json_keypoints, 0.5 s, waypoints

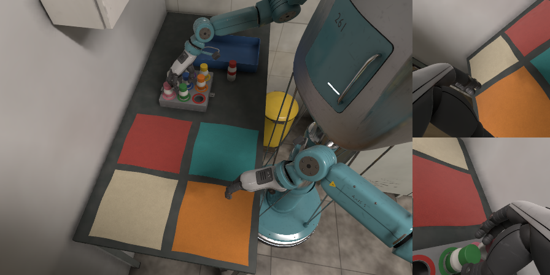R 441 -343 124, 0 -2 -100, 94 33 0, 43, tips 15 18 124, 21 76 125, 4 76 125. L 334 170 203, 0 0 -100, -98 19 0, 96, tips 15 12 123, 21 -106 124, 4 -106 125. Base. Camera 506 400 885, -11 -53 -84, -98 21 0
{"right": {"points": [440.7, -340.8, 244.0, 411.4, -353.8, 124.1, 471.1, -333.1, 123.9], "thumb": [14.9, 17.8, 124.2], "index": [21.4, 75.7, 125.3], "middle": [4.0, 76.3, 125.4]}, "left": {"points": [333.8, 169.9, 322.7, 277.3, 181.1, 202.5, 391.3, 159.5, 203.0], "thumb": [15.2, 11.9, 123.1], "index": [21.2, -105.6, 124.3], "middle": [4.1, -106.2, 125.3]}, "base": [0.0, 0.0, 0.000]}

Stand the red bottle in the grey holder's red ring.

{"right": {"points": [376.8, -369.7, 273.6, 346.6, -381.8, 153.9, 406.3, -361.1, 153.4], "thumb": [15.0, 17.6, 124.3], "index": [21.3, 75.6, 125.3], "middle": [4.0, 76.3, 125.3]}, "base": [0.1, -0.1, 0.000]}
